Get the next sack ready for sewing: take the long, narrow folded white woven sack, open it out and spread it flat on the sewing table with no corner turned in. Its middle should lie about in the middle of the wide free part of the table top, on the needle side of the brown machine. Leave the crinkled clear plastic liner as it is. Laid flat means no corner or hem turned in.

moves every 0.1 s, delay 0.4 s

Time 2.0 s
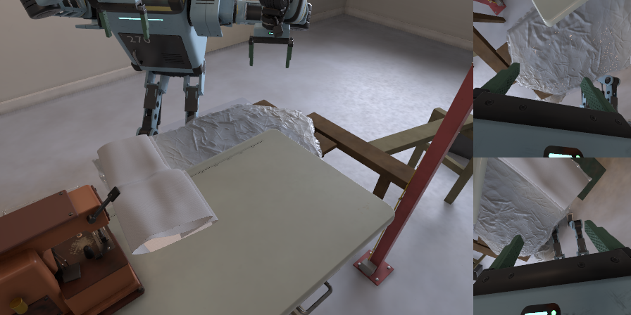C542 R417586488500600500401500512110e348563504 L528613497500600500401500512110e558592559

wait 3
L500501499
L500501499499499500500
L501501499499498501500
L501502498499498501500
L501503497499498501500e499506500
L500503497498497501500e499508499
L500502496498497501500
L500503496498497502500e499506499
L500504495498497502500e499509498
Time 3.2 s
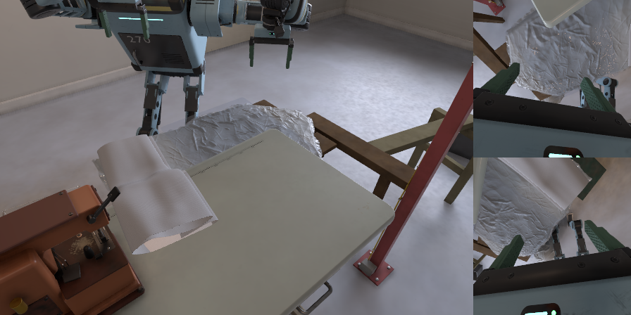C542 R417586488500600500401500512110e348563504 L528613496499600499400499510110e558592560

L499505494498497502500e499509498
L498505493498497502500e499508498
L497504492497497502500e499509498
L496504492497497502500e498510495
L495505491497497503500e497510493
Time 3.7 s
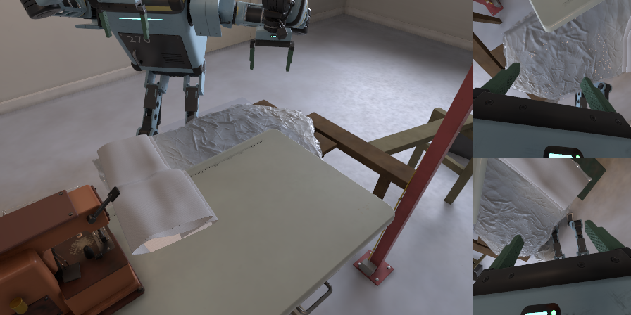C542 R417586488500600500401500512110e348563504 L528615494496600495400497504110e558596559

L494505489497497503500e497510493
L493504488497497503500e497509492
L491503487497498503500e497509491
L489503487497499502500e496510489
L489502486496499502500e495508487
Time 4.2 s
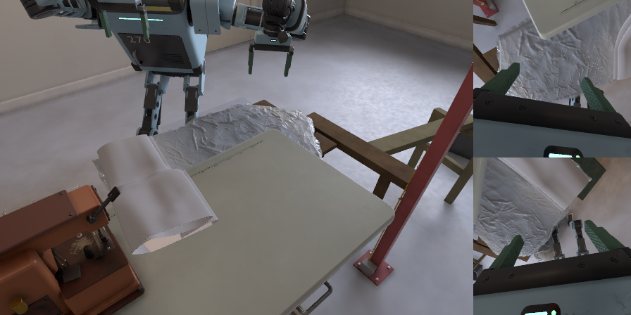C542 R417586488500600500401500512110e348563504 L526618489492599490400492498110e557602556

L488501485496499502500e495508487
L486501484496499502500e495508486
L485499484496499502500e494506484
L484498484496500502500e494505484
L484496484496500501500e494503484
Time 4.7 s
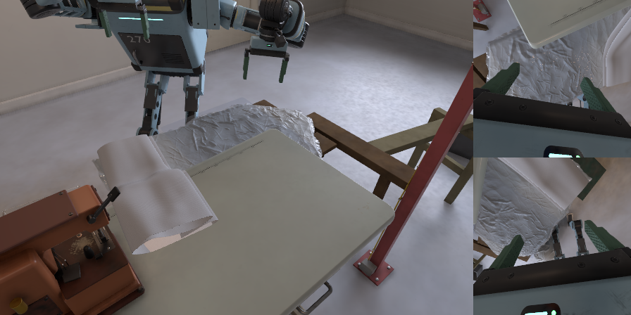C542 R417586488500600500401500512110e348563504 L521619483489598484401488496110e555605552

L484495484496500501500
L483494484496501501500
L483494485496501500500e494498484
L484493486496501500500e495496486
L484492486496501499500e494495484
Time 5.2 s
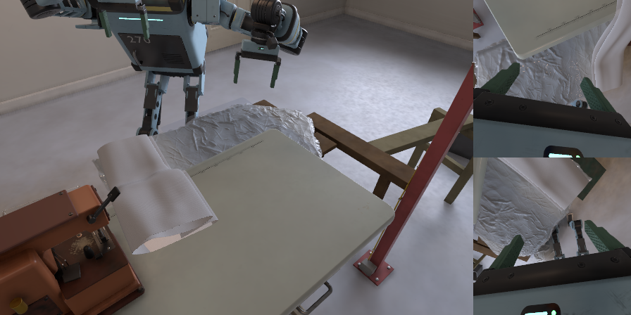C542 R417586488500600500401500512110e348563504 L513619474486596477401485496110e552608543

L485492487496501499500e494494485
L485491488496501499500e495493487
L486491489496501499500e495493488
L488491490496501499500e496494490
L489492491497500499500e496493490
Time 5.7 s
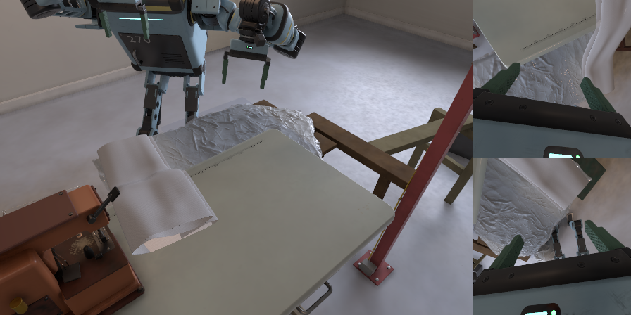C542 R417586488500600500401500512110e348563504 L504615466486595471401485498110e549607534

L490492492497500499500e496493491
L491492493497501499500e497494493
L492493495497501499500e497494494
L493494495498500499500e498494495
L495495496498500499500e498494495
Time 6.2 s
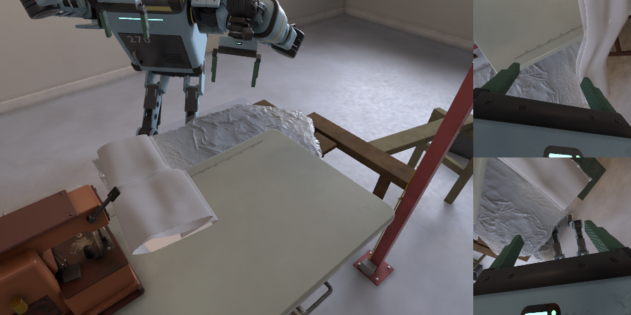C542 R417586488500600500401500512110e348563504 L497610459488593464401488501110e545602526

L496496497e499496497
L498497498499500499500
L499498499
hold
hold
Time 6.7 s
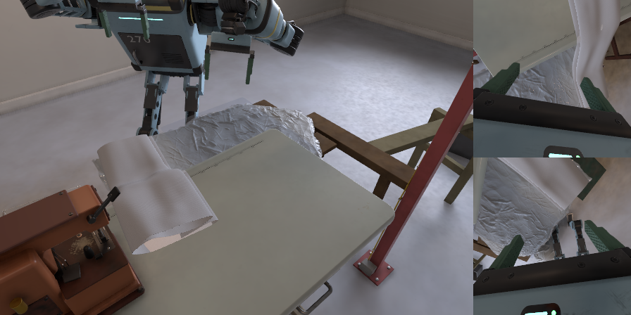C542 R417586488500600500401500512110e348563504 L493607457490591460401490502110e544600523

hold
R500504500e500505499 L500504500e499505499
R500510499e501513497 L500511500e498515497
R500517499e501521496 L499518499e497523496
R500523499501500500500e500525495 L500523499e498526497
R500526500e499527495 L500525500e499527498
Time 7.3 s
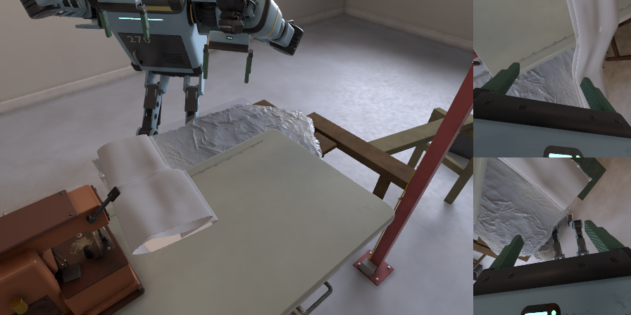C542 R417586488500600500401500512110e348563504 L492606456491591460400491502110e544599523

R500525500e499526495 L500525500e499527498
R500521500e500523496 L500522500e499524497
R500521500e500522496 L500522500501500500500e499524497
R500521500e499521496 L500521500e499523497
R500520500e499519496 L500519499e500522498
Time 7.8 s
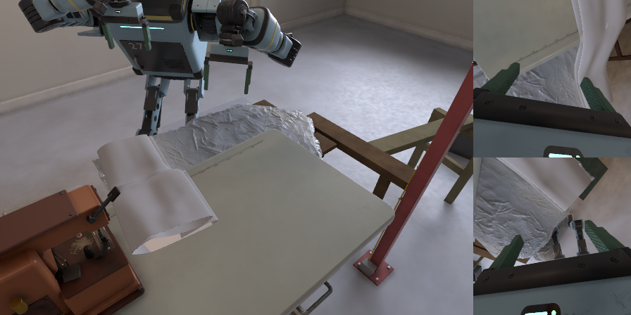C542 R417598487500600501401500512110e348577501 L492618456491591460400491502110e543614521

R500518500e499519496 L500519500e500521498
R500517500e500518496 L500518500e500521497
R500518500e500519496 L500518500e500522497
R500518500e499518496 L500517500e500521497
R500515501e500516496 L500515500499500500500e500520496
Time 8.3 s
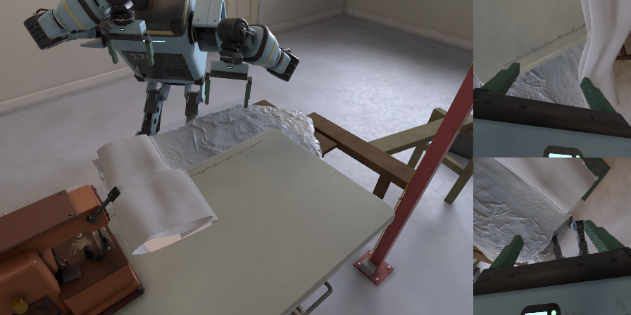C542 R417608487500600501401500512110e348586500 L492628456490591460400490502110e543624520

R500510501499500500500e501513497 L500509501e499518494
R500504501 Le498510495
hold
hold
hold
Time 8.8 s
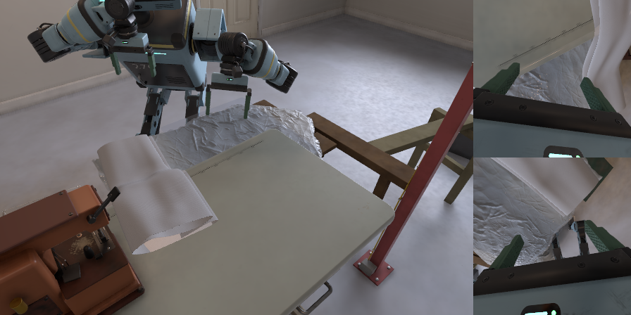C542 R417617487500600501401500512110e348596497 L492638456490591460400490502110e543636518

R500501499
L498500498500500500495
L492500489500500499500e494495490
L484500478501499499492e489488481
L476500468502498498500e482484472
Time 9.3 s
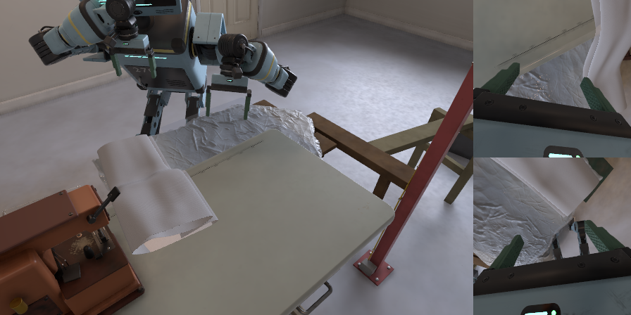C542 R417618488500600500401500512110e348598497 L492639456491591460400490502110e542638517

L472500463502498498492e476481468
L470499460501498498500e474478469
L470499459501498498492e471477470
L470499460501498498500e465482470
L470499461501498497492e460488471
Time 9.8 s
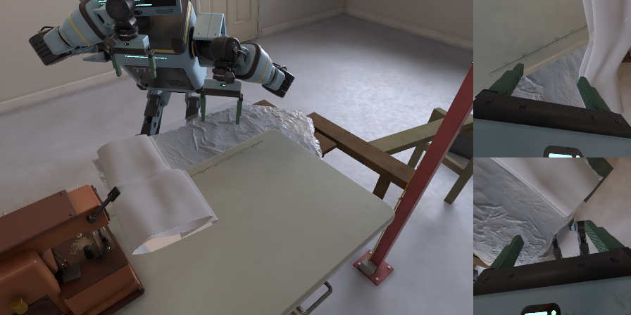C542 R417618488500600500401500512110e348598497 L486639447493592461400492500097e537634509

L470500461501498498500e457491473
L469502461501498498493e455491476
L469506460501498498500e454490480
L470510461
L472517463
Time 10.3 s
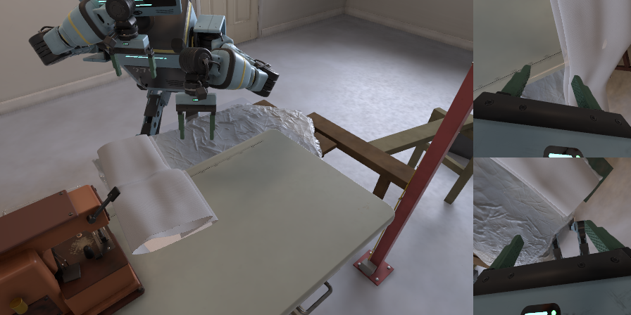C542 R417618488500600500401500512110e348598497 L470638426499593464400497496073e520624492

L476526468499500500500
L483537478
L490544487499500500503
L497540494
L499529498500500500497
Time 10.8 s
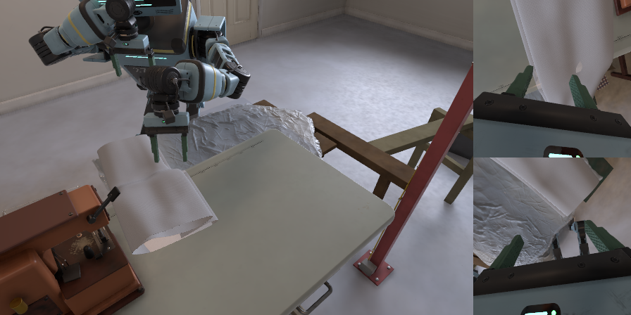C542 R417618488500600500401500512110e348598497 L454642404502594466400500493066e494619481

L500514500
L500505500
hold
hold
hold
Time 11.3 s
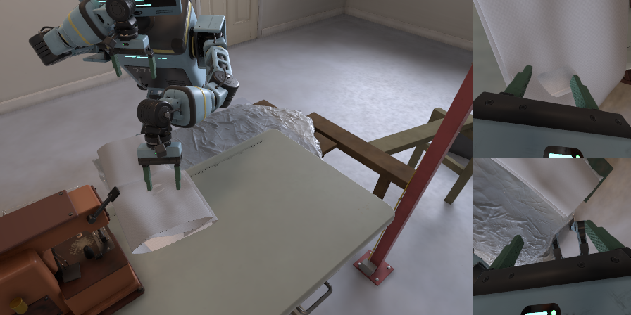C542 R417618488500600500401500512110e348598497 L449662398503594466400500493064e487627480

hold
L502503499
L505504496500500500500
L510504492498500500500
L516504487495500499500
L522503481492499499500
L526503477490499499500
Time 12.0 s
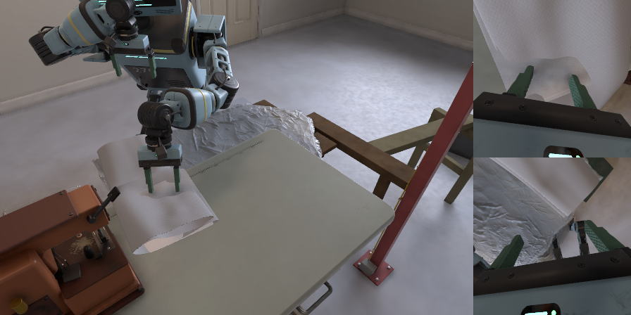C542 R417618488500600500401500512110e348598497 L450662397502594466400500493064e488627480

L527504476490500499500
L528504475490500499500e511501503
L528504475490500499500
L528504475490499499500
L522504480492499499500
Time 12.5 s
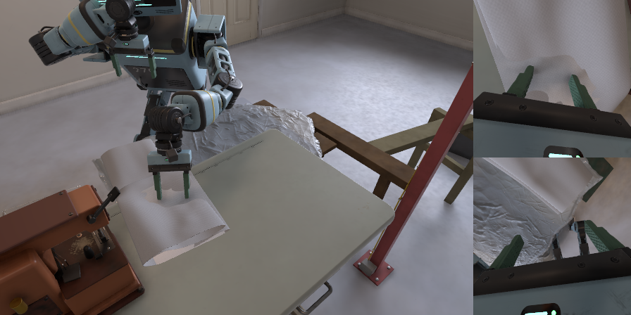C542 R417618488500600500401500512110e348598497 L458662389503589455400500493064e491628481

L516503486494500500500
L508497493497500500500
L501488500500500500539
L492473509503499500500
L485465519507497500540
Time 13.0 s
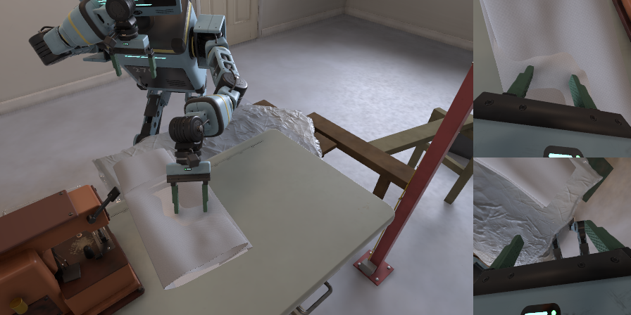C542 R417618488500600500401500512110e348598497 L472661377505580440400500492064e495629482

L479473527511495501500
L475487531514492502500
L473498532515490502500
L473506532515491502500e485495498
L477520529513492503500e491503498
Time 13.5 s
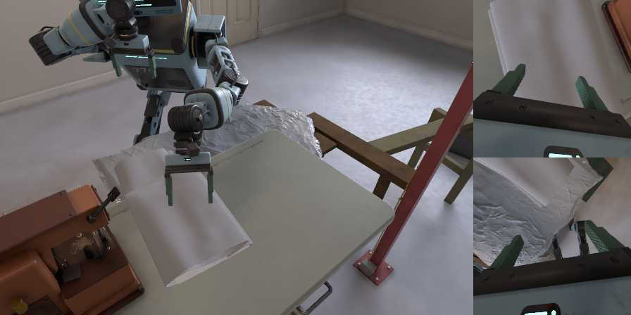C542 R417618488500600500401500512110e348598497 L469650381506582443401500490105e494623481

L483531522511493503500
L491533512507496502500
L497526503
L500515500
hold
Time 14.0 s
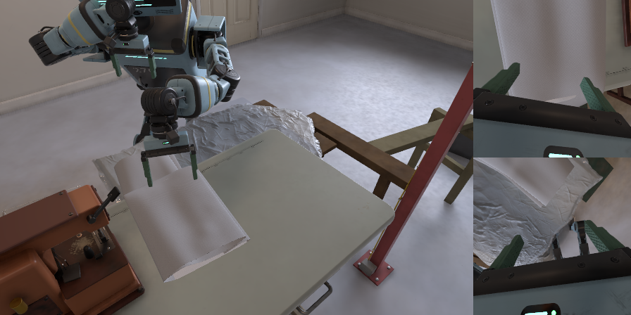C542 R417618488500600500401500512110e348598497 L457652396509593465403500475109e488621480

hold
hold
hold
L502504499
L504505497500500500500
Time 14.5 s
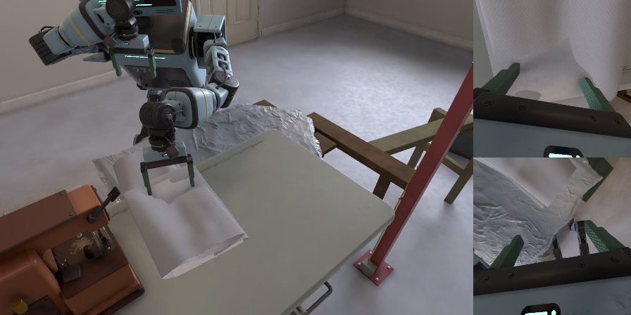C542 R417618488500600500401500512110e348598497 L454662399509595470404500472109e488627480

L509505492498500499500
L515505486496501498500
L522505480493501498500
L527505477492501498500
L530504475491501497500
L530504473491501497500
